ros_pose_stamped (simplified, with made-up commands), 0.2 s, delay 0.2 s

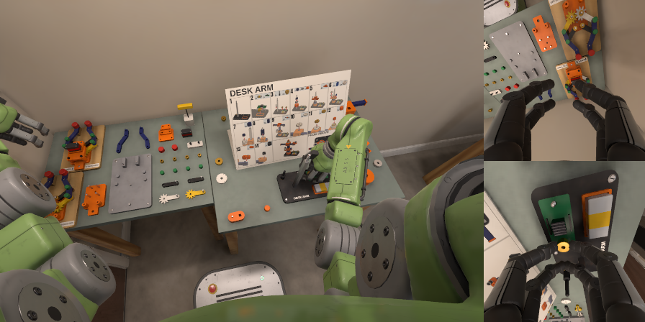R 418 -307 45, 5 25 -97, -98 18 0, 13, tips 18 -16 146, 18 13 146, -18 5 145, -18 -4 145. L 577 486 254, 16 -6 -99, 34 94 0, 30, tips 18 23 147, 18 -23 146, -18 -22 146, -18 23 147. Base. Camera 98 -12 787, 48 -9 -87, -19 -98 0
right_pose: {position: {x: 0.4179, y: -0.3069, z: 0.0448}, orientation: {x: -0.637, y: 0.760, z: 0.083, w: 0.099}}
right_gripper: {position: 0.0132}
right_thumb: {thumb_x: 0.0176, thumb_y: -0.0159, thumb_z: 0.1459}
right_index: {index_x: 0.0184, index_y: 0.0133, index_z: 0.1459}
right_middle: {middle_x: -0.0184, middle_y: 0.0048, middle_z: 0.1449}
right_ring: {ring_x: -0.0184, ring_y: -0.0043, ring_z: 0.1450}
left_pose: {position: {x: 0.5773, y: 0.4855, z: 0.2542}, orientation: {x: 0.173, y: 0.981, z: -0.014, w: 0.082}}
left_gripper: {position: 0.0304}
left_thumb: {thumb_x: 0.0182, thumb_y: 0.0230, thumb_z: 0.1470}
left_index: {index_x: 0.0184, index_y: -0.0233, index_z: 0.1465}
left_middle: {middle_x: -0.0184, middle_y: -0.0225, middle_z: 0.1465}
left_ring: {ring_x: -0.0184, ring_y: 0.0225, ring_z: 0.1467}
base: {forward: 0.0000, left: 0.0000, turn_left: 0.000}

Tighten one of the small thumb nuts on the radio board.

right_pose: {position: {x: 0.4188, y: -0.3085, z: 0.0463}, orientation: {x: -0.610, y: 0.782, z: 0.081, w: 0.102}}
right_gripper: {position: 0.0004}
right_thumb: {thumb_x: 0.0186, thumb_y: 0.0154, thumb_z: 0.1281}
right_index: {index_x: 0.0184, index_y: -0.0295, index_z: 0.1163}
right_middle: {middle_x: -0.0184, middle_y: -0.0341, middle_z: 0.1145}
right_ring: {ring_x: -0.0184, ring_y: 0.0347, ring_z: 0.1140}
left_gripper: {position: 0.0306}
left_thumb: {thumb_x: 0.0182, thumb_y: 0.0231, thumb_z: 0.1470}
left_index: {index_x: 0.0184, index_y: -0.0239, index_z: 0.1465}
left_middle: {middle_x: -0.0184, middle_y: -0.0223, middle_z: 0.1461}
left_ring: {ring_x: -0.0184, ring_y: 0.0222, ring_z: 0.1464}
